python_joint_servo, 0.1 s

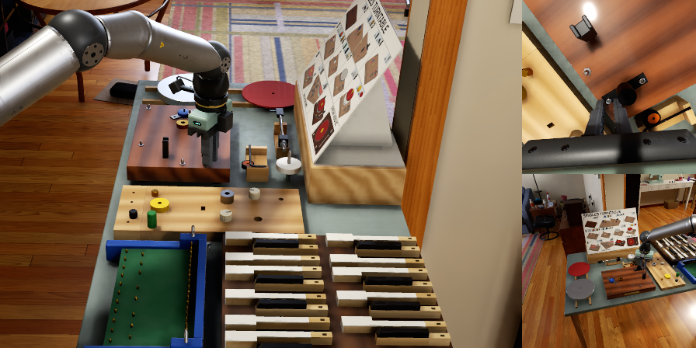R joints -39 62 13 57 -13 62 -101, 525 483 827, 0 0 -100, 47 88 0, 13. Torso joints 485. Base. Camera 544 -995 1673, 5 86 -51, 100 -3 5
arm.servo_j([-0.675, 1.074, 0.234, 1.002, -0.235, 1.091, -1.757])
arm.gripper.move(0.013)
torso.move(0.485)
base.move(0.000, 0.000, 0.000)

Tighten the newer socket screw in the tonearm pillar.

arm.servo_j([-0.693, 1.063, 0.193, 1.016, -0.195, 1.080, -1.566])
arm.gripper.move(0.000)
